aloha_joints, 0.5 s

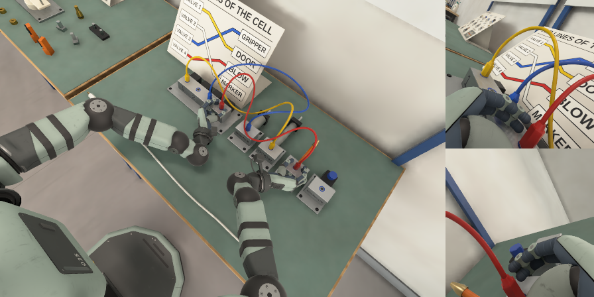R joints 81 34 78 86 20 85 30, 689 -243 72, 98 5 -20, 5 -100 0, 30, tips 13 18 104, 20 61 105, 5 61 105, -8 34 55. L joints 78 10 76 72 12 94 26, 686 80 64, 99 -10 -12, -10 -99 -4, 30, tips 13 -18 105, 20 -61 105, 5 -61 106, -8 -34 55. Torso joints 674. Base. Camera 292 -237 738, 37 26 -89, 68 -73 7
[1.356, 0.169, 1.318, 1.250, 0.205, 1.646, 0.451, 0.37, 0.013, -0.018, 0.105, 0.020, -0.061, 0.105, 0.005, -0.061, 0.106, -0.008, -0.034, 0.055, 1.418, 0.598, 1.361, 1.503, 0.354, 1.486, 0.527, 0.38, 0.013, 0.018, 0.104, 0.020, 0.061, 0.105, 0.005, 0.061, 0.105, -0.008, 0.034, 0.055, 0.674, 0.000, 0.000, 0.000]

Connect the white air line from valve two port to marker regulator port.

[1.361, 0.237, 1.335, 1.399, 0.224, 1.713, 0.429, 0.38, 0.013, -0.018, 0.105, 0.020, -0.061, 0.105, 0.006, -0.061, 0.106, -0.008, -0.034, 0.055, 1.426, 0.663, 1.364, 1.624, 0.370, 1.520, 0.521, 0.38, 0.013, 0.017, 0.105, 0.020, 0.061, 0.105, 0.005, 0.061, 0.105, -0.008, 0.034, 0.055, 0.674, 0.000, 0.000, 0.000]
